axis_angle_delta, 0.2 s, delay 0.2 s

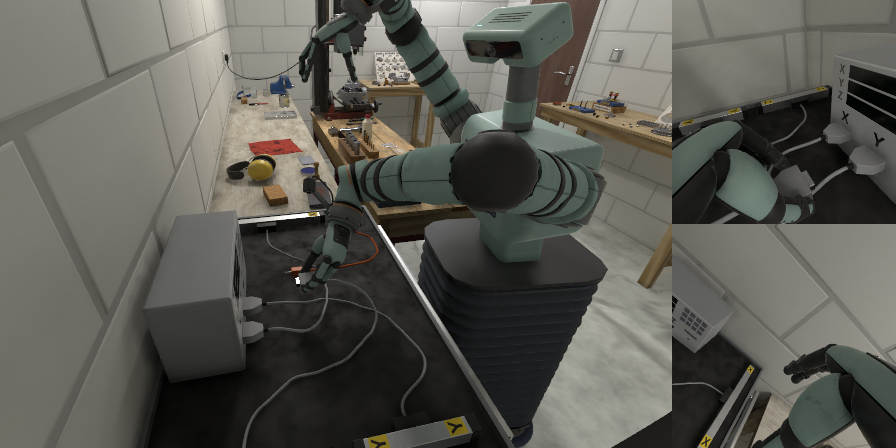R 468 -9 365, 0 0 -100, 100 0 0, 81, tips 13 -10 103, 18 89 104, 3 89 105. L 528 268 72, 60 9 -79, 16 -99 0, 17, tips 14 -18 105, 14 -56 106, 6 -38 53. Base. Camera 519 741 468, -8 -86 -51, -100 8 1

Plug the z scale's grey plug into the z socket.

right position: 0.0 0.0 0.0
left position: 2.9 -2.6 -0.7; rotation: 0.04 0.77 0.63 1.0; gripper: 0.2; thumb: 0.2 -2.7 -0.9; index: 0.3 2.6 -1.1; middle: 0.0 0.0 0.0
base: 0.0 0.0 0.0
